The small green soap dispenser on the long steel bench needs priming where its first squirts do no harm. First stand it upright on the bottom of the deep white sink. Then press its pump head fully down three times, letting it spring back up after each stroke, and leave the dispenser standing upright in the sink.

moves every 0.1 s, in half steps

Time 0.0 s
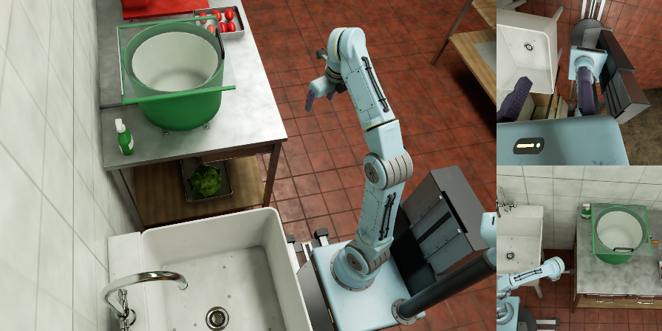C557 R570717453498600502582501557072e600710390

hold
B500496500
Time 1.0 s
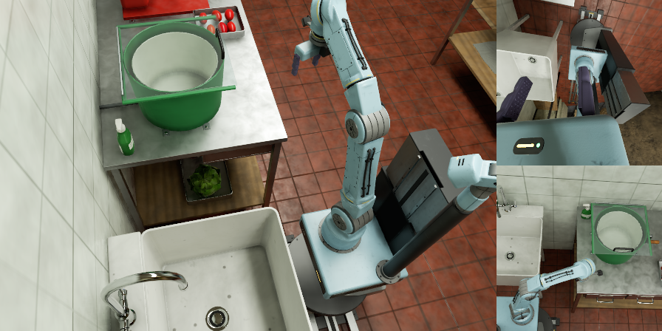C557 R562717491498600502582501557072e592710425

B500456499
B499467500
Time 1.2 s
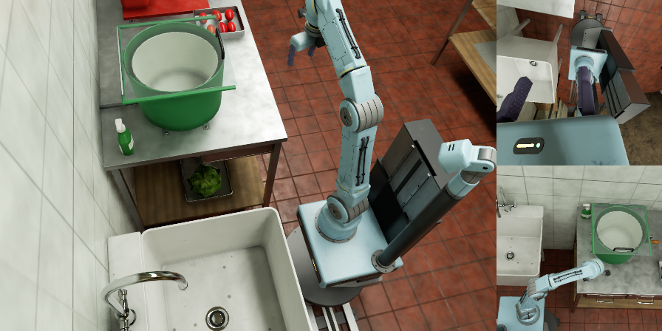C557 R560717500498600501582501557072e590710435

B499480500
hold
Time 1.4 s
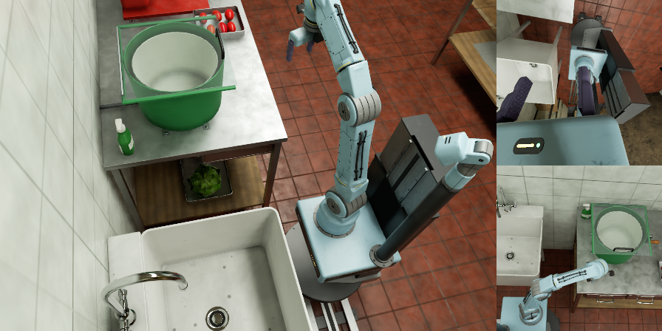C557 R559717503498600501582501557072e589710440

hold
hold
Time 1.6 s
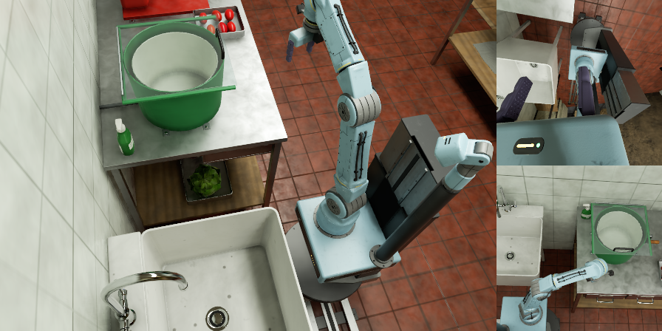C557 R559717502498600502582501557072e589710440

hold
hold
hold
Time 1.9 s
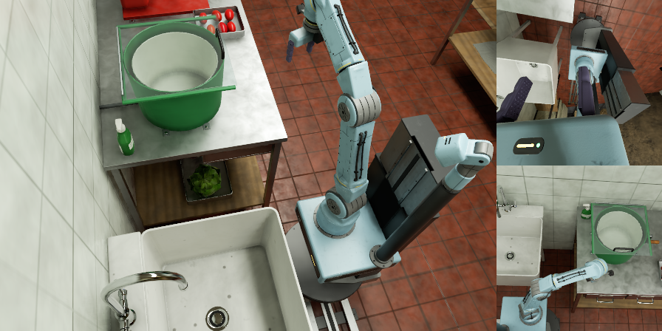C557 R559717502498600502582501557072e589710439

R485510495504490499486
R470520488507480495500
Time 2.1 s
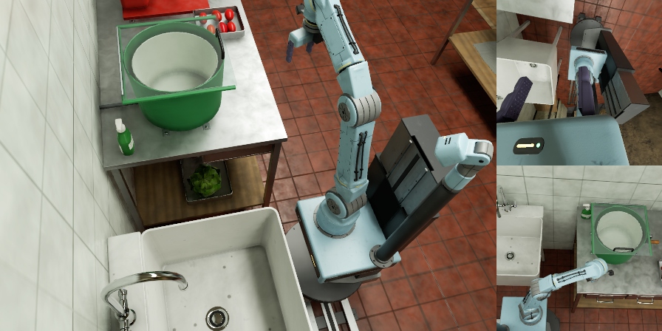C557 R558718502498600503581500559070e589710439

R459526482509472494500
R454530485512468492500
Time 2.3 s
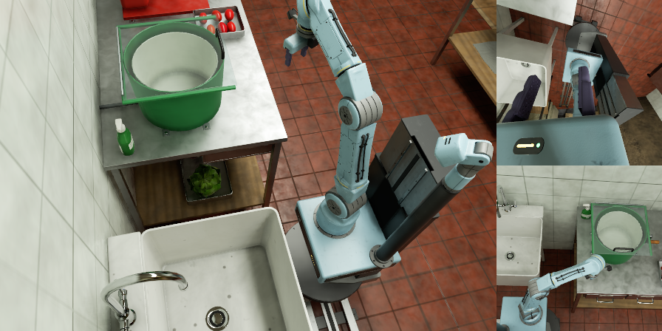C557 R554721501500600506574496567058e589709436

R450530482512466492500
R446532482512464490500
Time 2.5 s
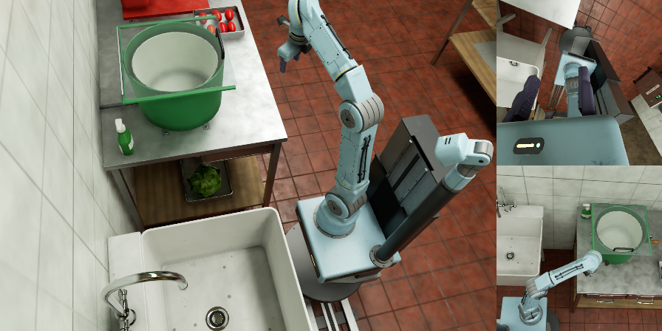C557 R548724499503599511565490575058e590709434

R448532482514464490500
R448530482514464492500
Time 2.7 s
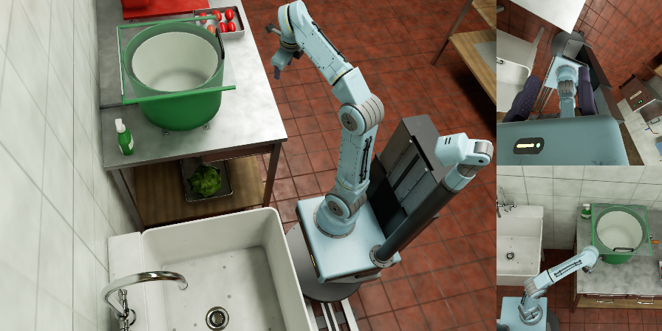C557 R543728497505599516554484583058e589708432

R450528482512466492500
R446530484512466490500
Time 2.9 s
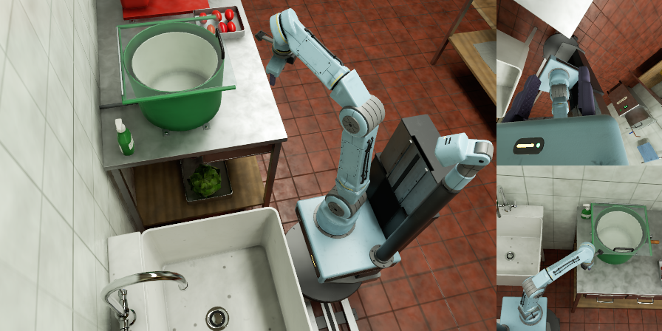C557 R537731495505598522542478588058e589708430

R446530484514466490500
R448528484514464492500
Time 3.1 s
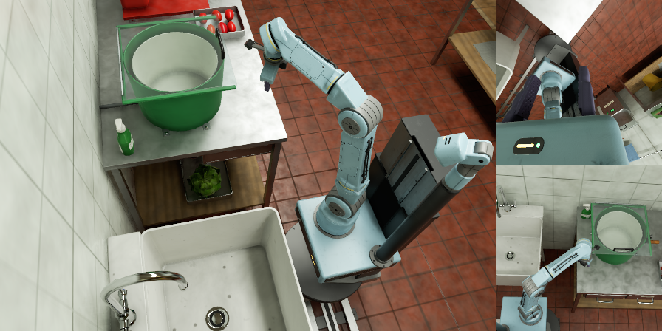C557 R531734493506596527529472591058e588708429

R448526484514466492500
R448526484514466490500
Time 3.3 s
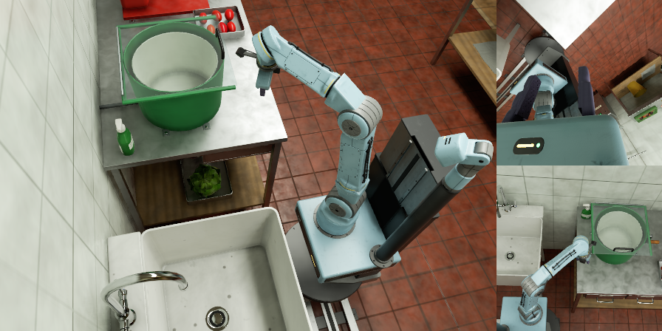C557 R526737492505594533517467593058e587708429

R446526484514466490500
R446526486514466490500
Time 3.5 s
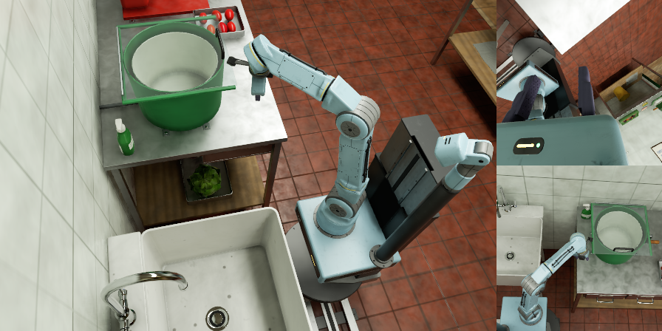C557 R520740490504592539503461592058e586708428

R446526486514466490500
R446526486514466490500
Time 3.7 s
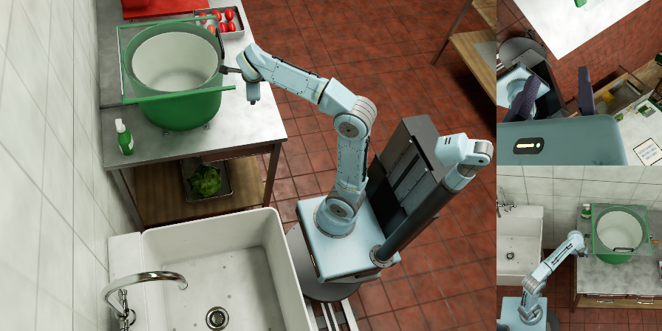C557 R514743488502590544490457590058e584709428

R446524486514466490500
R446524486514466490500
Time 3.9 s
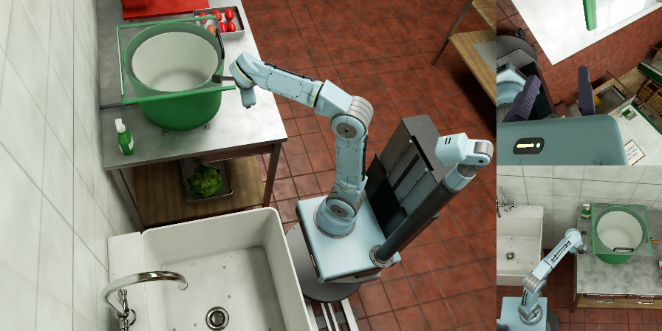C557 R508746487499587549477453585058e582709428

R446524486514466490500
R444524485514466490500
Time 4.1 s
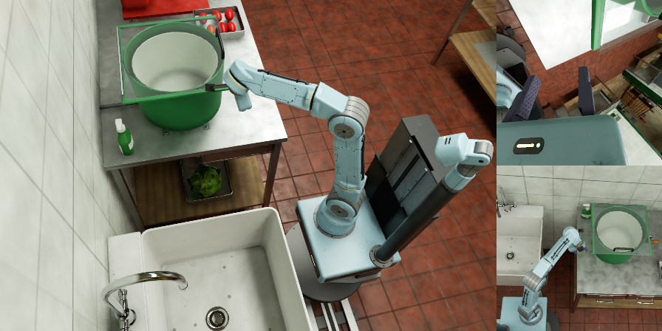C557 R502748485496585553465449579058e580710429

R444524485516466489500
R446522486516466491500
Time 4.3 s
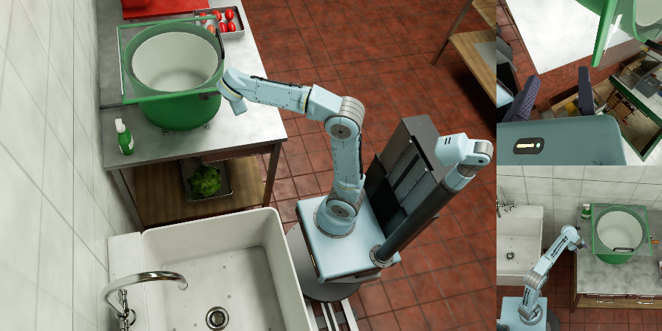C557 R496751484493582557453446570058e577710429

R444522485514466490500
R444520485514466490500
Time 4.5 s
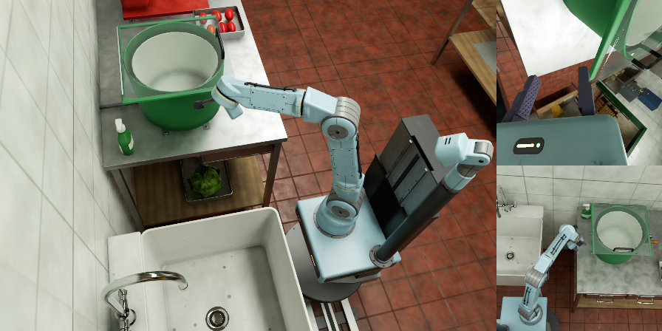C557 R490753482488579560442445560058e574711429

R444522485516468491500e476508510
R444520485516466491500
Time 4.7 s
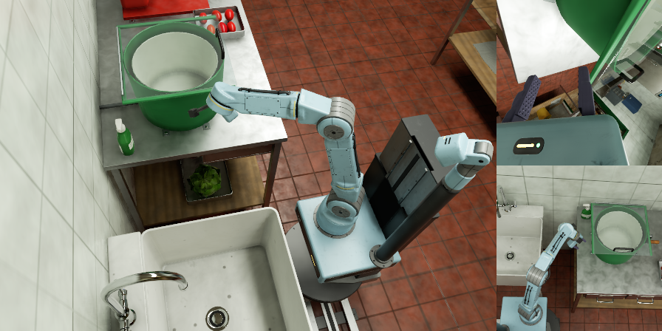C557 R484755480483576563434444549058e571712430

R445520488516466491500
R444520485516466491500
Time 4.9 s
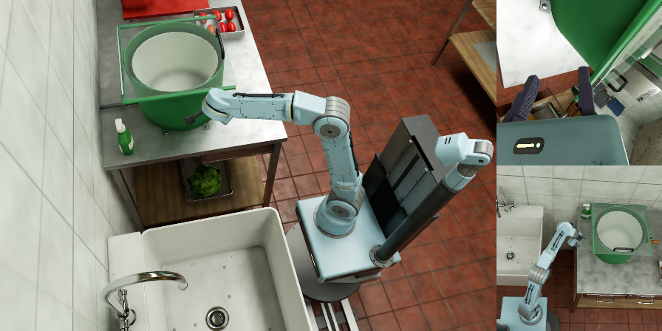C557 R478758479478572565426444537058e569713431

R444520485516468491500
R443518487516468491500
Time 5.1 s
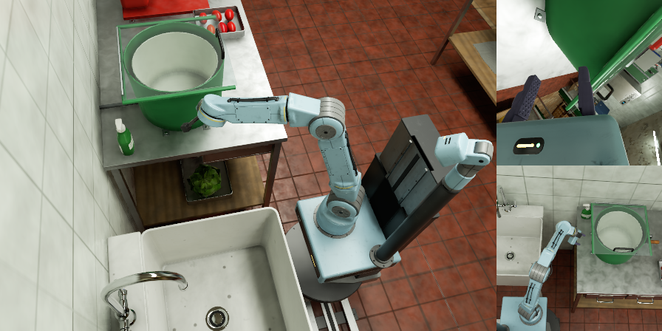C557 R471760477472569566420445524058e565714431

R442518485516466491500
R444518485516466491500
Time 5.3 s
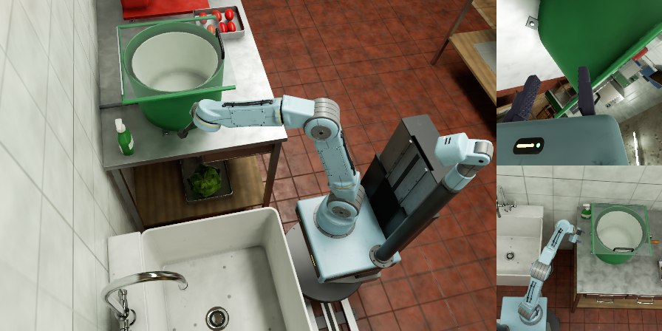C557 R465762476466566567416447510058e562716431

R443520487516468491500
R444518485516468491500
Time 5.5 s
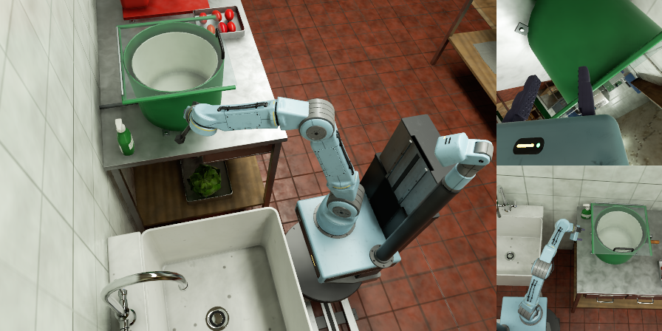C557 R459764474460564566414450497058e559717432

R444518485516466491500
R444516485516466491500
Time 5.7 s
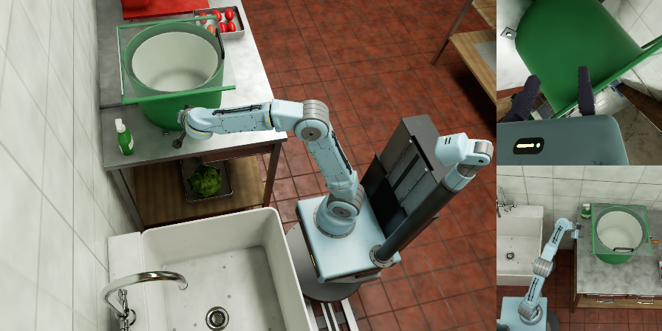C557 R453766473454561565413454483058e555719433

R445516488516468491500
R444516485516468491500e470520517
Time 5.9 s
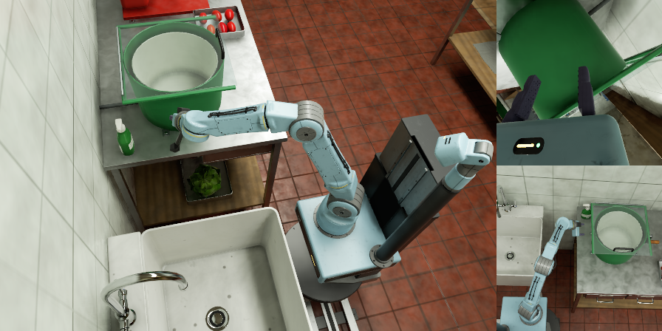C557 R447768471449559562414458470058e552721433

R442516485516466491500
R443518487516468491500
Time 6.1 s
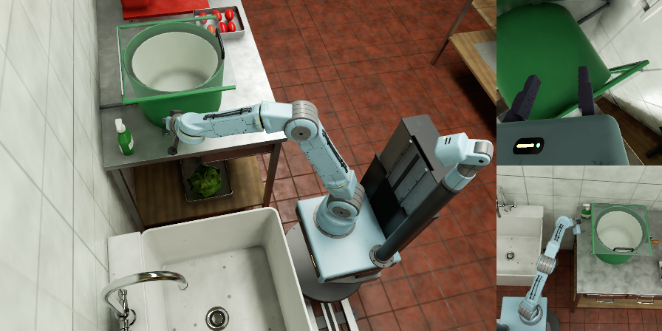C557 R440769470444558559417464457058e549723435

R444516485518468491500
R444516485516466491500
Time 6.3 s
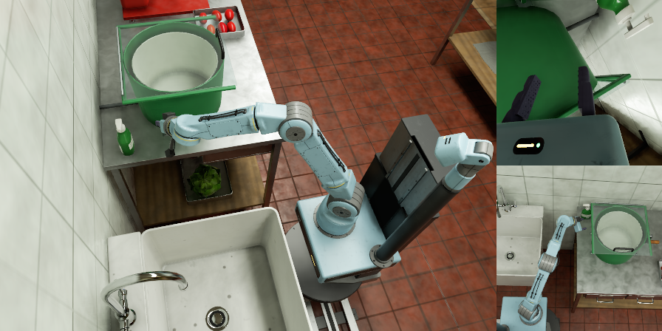C557 R434771468439556556422470445058e545726436

R444514485516466491500
R443516487516466491500
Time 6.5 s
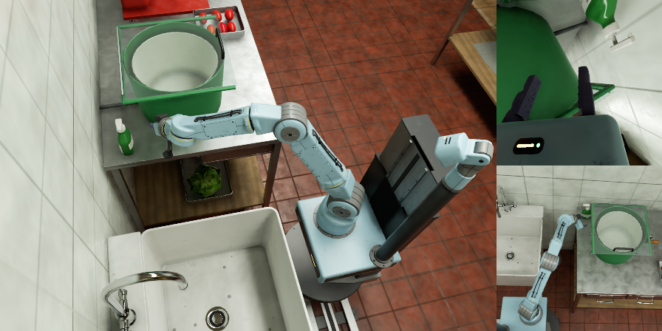C557 R428773467434555551429476434058e542729438

R444516485516466491500
R445514488516468491500
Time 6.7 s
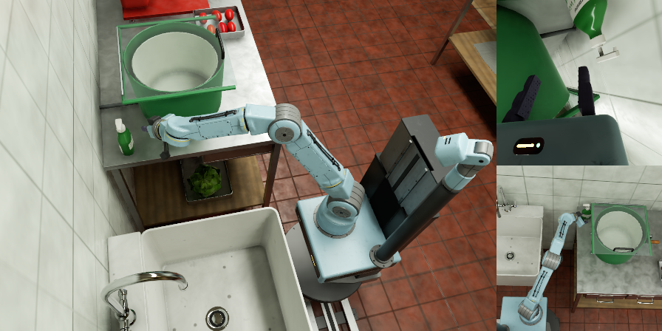C557 R422775465430555546437483424058e538732440

R446512486516468491500
R447514488516468491500
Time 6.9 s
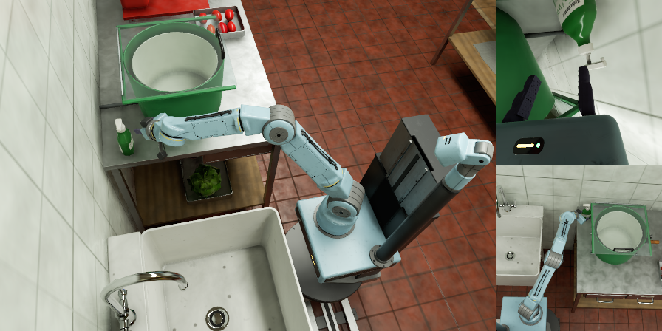C557 R416776463427555540447491416058e534737442

R455512489514472492500
R463510491511478494500
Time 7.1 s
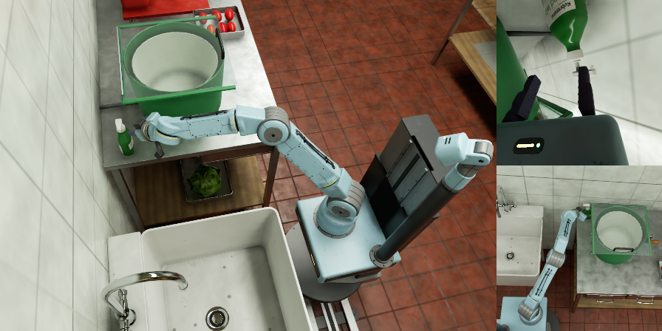C557 R411777462424555535456497410058e530741444

R478504496507488497500
hold
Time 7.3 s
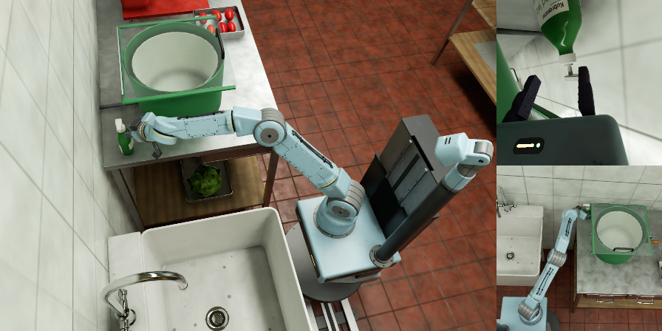C557 R408778461423555533461500408058e528744445

hold
hold
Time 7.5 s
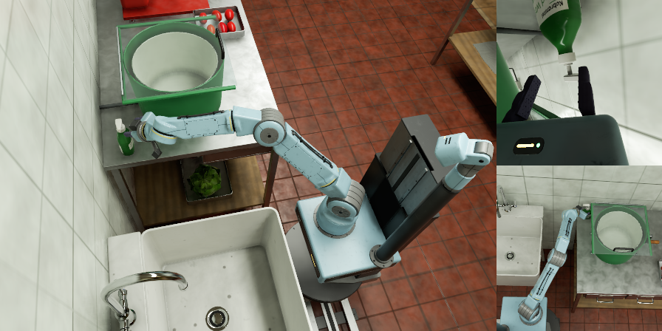C557 R408778461423555533461500408058e528744445

R484510507
R468520516
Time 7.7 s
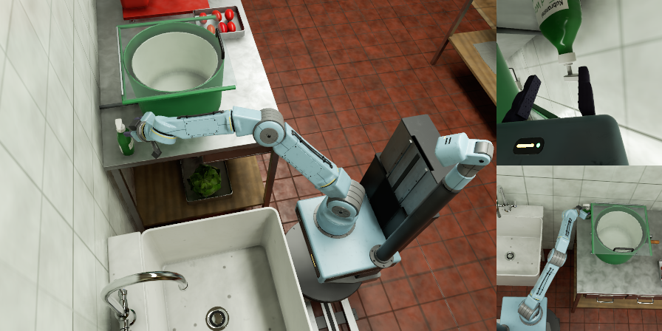C557 R407778462423555533461500408058e527745445

R455530524
R454528526
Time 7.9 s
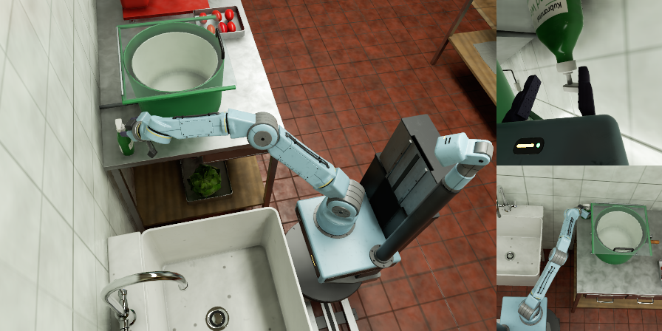C557 R403781464423555533461500408058e523751446

R463524524
R477518522
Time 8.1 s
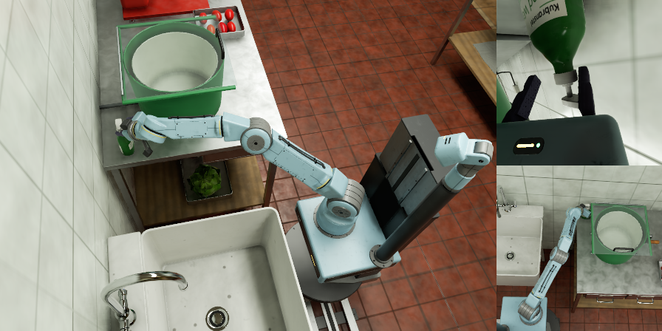C557 R398785467423555533461500408058e518758446

R491508517
hold
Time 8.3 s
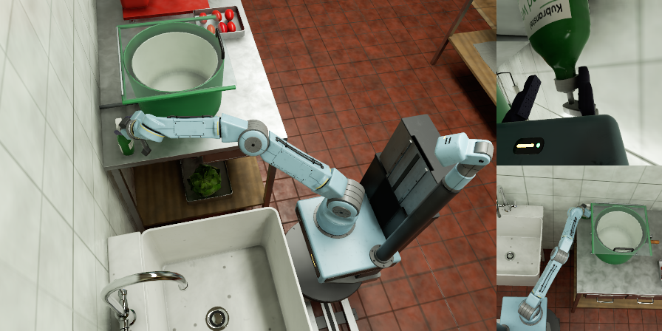C557 R396785469423555533461500408058e517760447

hold
hold
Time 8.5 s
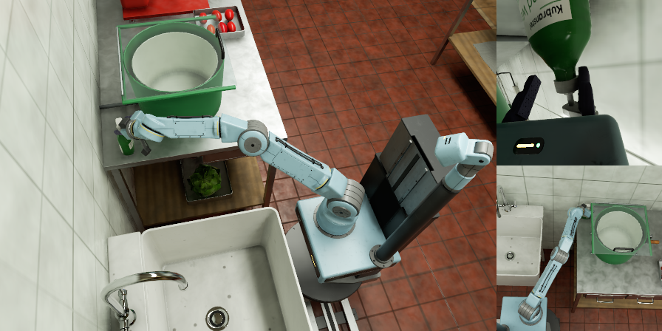C557 R396786469423555533461500408058e517761447

R500498500500500500460
R500498500500500500460
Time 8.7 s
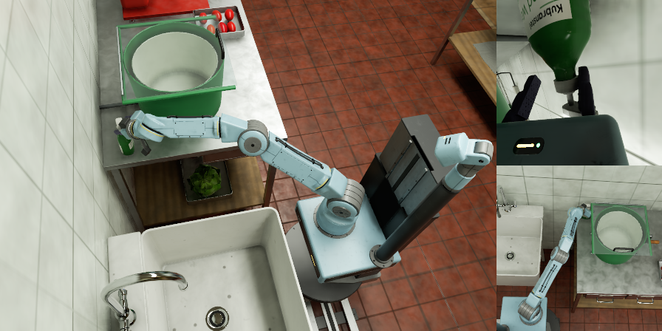C557 R396785469423555533461500408055e517761447

R500500500500500500460
R500500500500500500460
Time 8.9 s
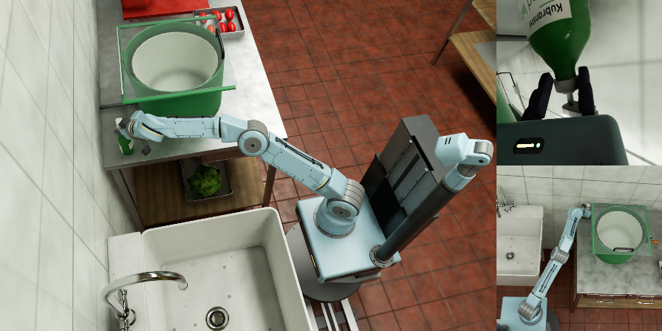C557 R396785469423555533461500408031e517761447

R500500500500500500462
hold
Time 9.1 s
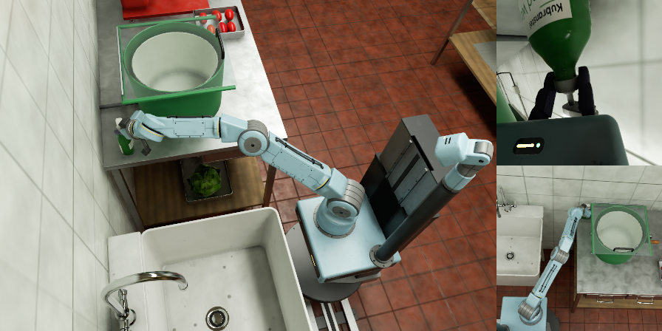C557 R396785469423555533461500408030e517761447

hold
hold
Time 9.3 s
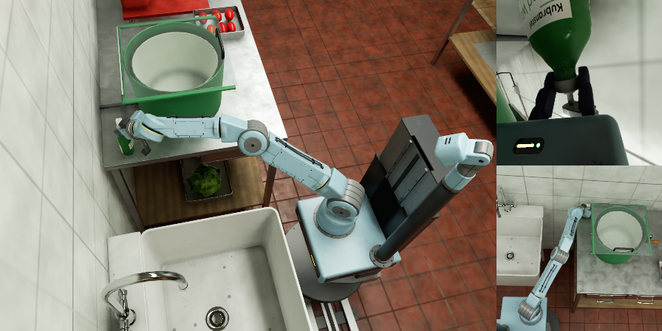C557 R396785469423555533461500408030e517761447

R502498498
R515484495
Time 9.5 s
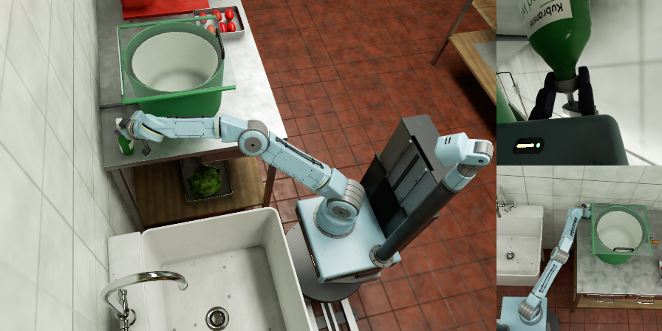C557 R397785469423555533461500408030e517760447

R529468489
R535458486e535450507
